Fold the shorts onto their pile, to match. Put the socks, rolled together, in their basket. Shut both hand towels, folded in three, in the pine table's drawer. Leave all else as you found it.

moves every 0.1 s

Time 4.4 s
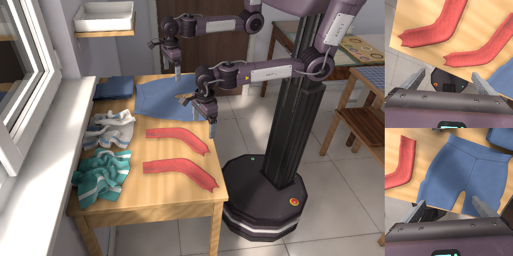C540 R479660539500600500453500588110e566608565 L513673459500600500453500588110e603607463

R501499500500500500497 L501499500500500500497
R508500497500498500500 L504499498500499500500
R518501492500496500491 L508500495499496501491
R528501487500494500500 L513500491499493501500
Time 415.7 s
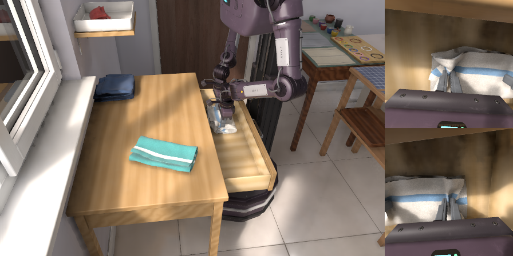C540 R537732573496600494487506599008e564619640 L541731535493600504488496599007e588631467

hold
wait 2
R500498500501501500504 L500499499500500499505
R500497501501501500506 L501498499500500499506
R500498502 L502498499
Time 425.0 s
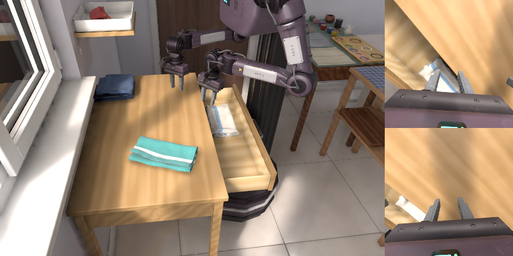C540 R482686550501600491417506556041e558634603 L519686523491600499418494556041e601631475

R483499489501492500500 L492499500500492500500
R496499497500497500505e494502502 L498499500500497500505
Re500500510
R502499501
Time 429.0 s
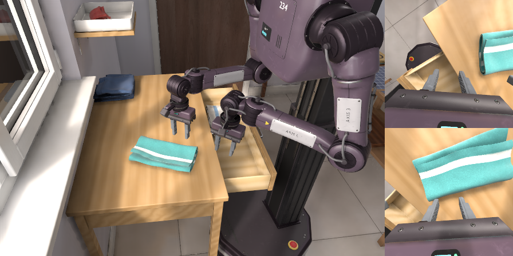C540 R492686464502600494412505547046e569638511 L532686441493600498412495547046e609634390

hold
R491500501500499500500 L492499503500499500500 B500500500
R481500498500498500500 L483499503500498500504
R473499496500497500500 L477500502500497500500
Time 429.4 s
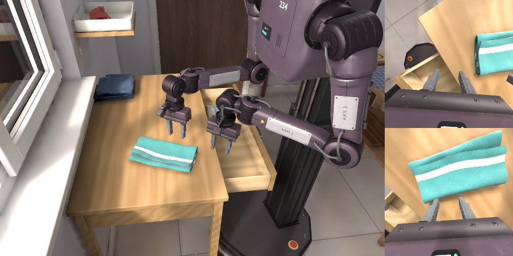C540 R486687464502600493411505545046e565638509 L527686442494600498411495545046e607635393

R469499496500496500504 L473500503500496500500
R469500496499496500500 L472500504500496501500
R471500497499497500500 L474500505500496501500
R473500498500496500500 L476500504500496500500
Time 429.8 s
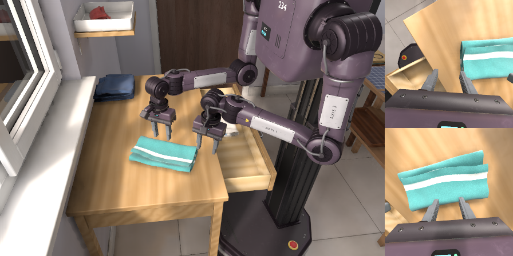C540 R472687462504600493408506539047e553637503 L515686444494600498408495540050e598638399

R475501498500496501505 L477500503500496500500
R477502498500497501500 L478502504500496501500
R479503498500497500497 L480503504500497501503
R480506498500497500500 L480507504500498500500
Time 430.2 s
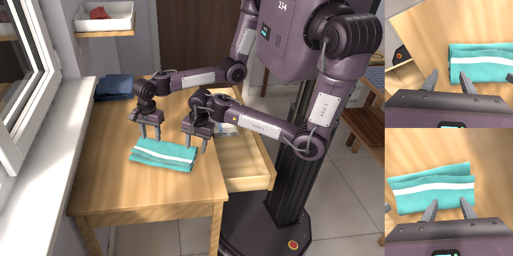C540 R462689460504600493406506534051e542634501 L505688445494600497406495535050e589638404

R480509499500498501500 L480510504500498500500
R482511500500498501500 L482512504500498501500
R486512500 L486513503500498501503
R492511500500498501500 L492512502500498501495
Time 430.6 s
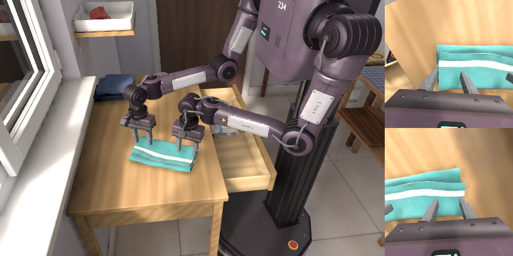C540 R454694460504600494405506532048e534631501 L497694447494600497405495532053e583638408

R497510501 L497511500500498500500
R500510500 L500510500
R501510500 L501510500500500500500
R501507500 L501508500
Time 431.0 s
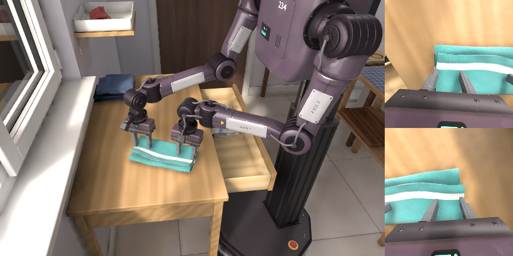C540 R453699460503600494405505531048e532631502 L497699447494600497405496531048e581637409

R501504499 L501505500
R501502499 L501502500
hold
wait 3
R502499499
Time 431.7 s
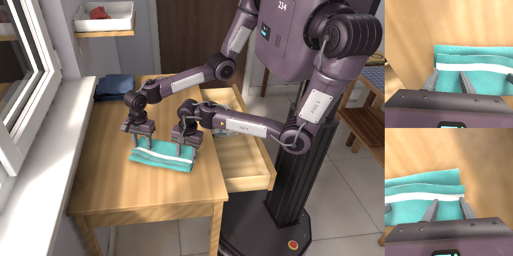C540 R453700460503600494405505531048e532630502 L497700447494600497405495531048e581637409

hold
hold
R502499500
hold
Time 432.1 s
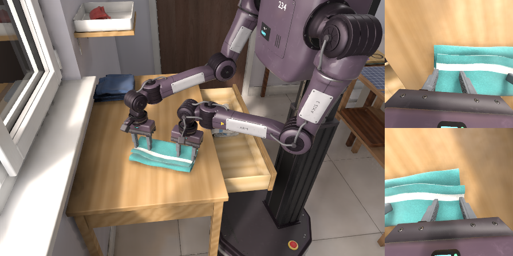C540 R454700460503600494405505531048e532631502 L497700447494600497405495531048e581637409

hold
R501500500 L501500499
R501501500 L501502499
R501502500 L501503499
R501503499 L501503500
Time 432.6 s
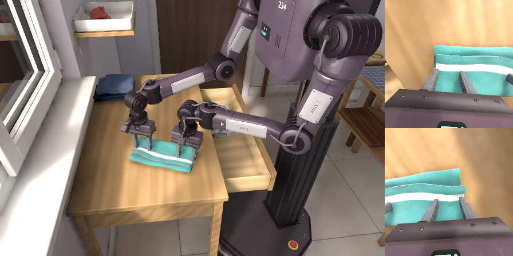C540 R454701460503600494405505531048e532630502 L497701446494600497405495531048e581637409

R501503499 L501503500
R501503500
R501503500 L501502500
hold
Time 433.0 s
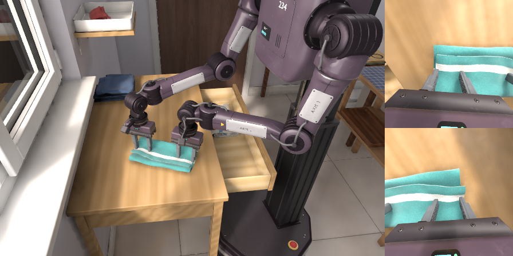C540 R454701460503600494405505531048e531630502 L497701447494600497405495531048e581637410

L501502499
L501503499
R502503500500500500495 L500503500500500500495
R503503499
R503502499500500500490 L499502500500500500490
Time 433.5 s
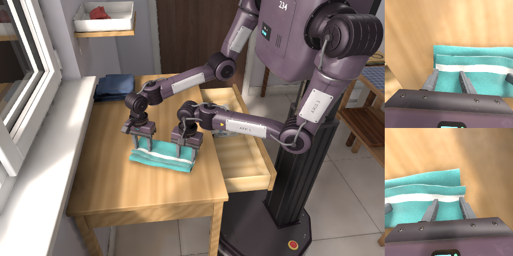C540 R454701460503600494405504531048e531630502 L497701447494600497405495531046e581637410

R504503499
R504503500500500500495 L499503500500500500495
R504503500 L499503501
R504503500500500499494 L499502501500500500495
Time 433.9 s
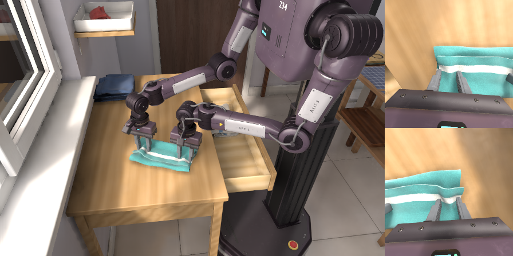C540 R454701459502600494405504531034e532631503 L496701447494600496405496530034e580637410

R504503499 L498502501
R504503499500500500494 L498502500500500500494
L498502500
R504504500500499500495 L499503500500500501494
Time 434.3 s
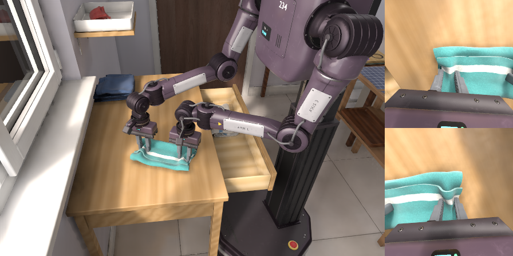C540 R455701459502600494405504531024e533631502 L495701447495600496405496530025e579637411

R505503500 L499503500
R504503500500500499493 L499503500500500500494
R504504500
R504503500500500500493 L499503500500500500494
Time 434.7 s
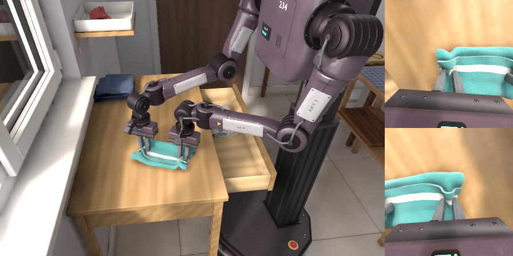C540 R456701459503600493405505531017e533631502 L494701447494600497405495530016e579637411

R505503500 L498502500
R504504500500500500492 L499503500500500500496
R504503499 L499503500
R505503499500500499493 L499502500500500500495
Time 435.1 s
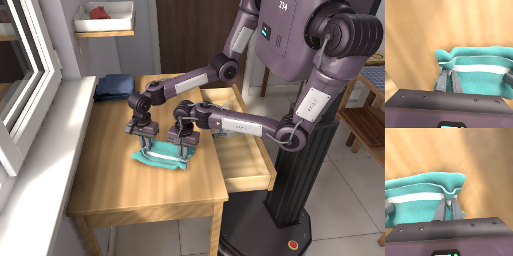C540 R457701459502600493405504531013e534632503 L493701448494600497405495530010e578637411

R505504499500500499493 L498503500500500500495
R504504499500500500494 L499503500
L500502500
R503503500
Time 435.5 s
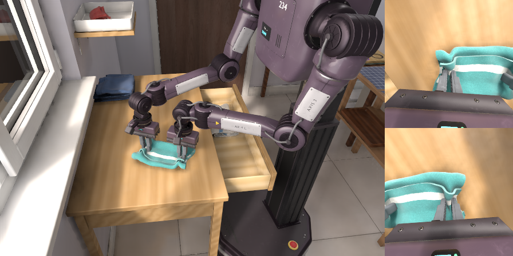C540 R457701459502600493405504531013e535632503 L493701448494600497405496530008e577636412

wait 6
L501502499
R503501500500499499500 L501501499
R503500500 L500499498
R502498500 L500497498
R503496499 L501495498499501501500
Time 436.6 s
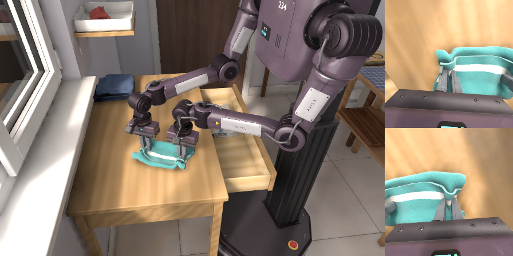C540 R457701459503600493405505531012e535632502 L492701447494600497405496531008e578637411

R503495499500500499500 L502494498
R503493500 L502493499500500501500
R502492501 L502492500
R502491501499501499500 L502491500500501501500
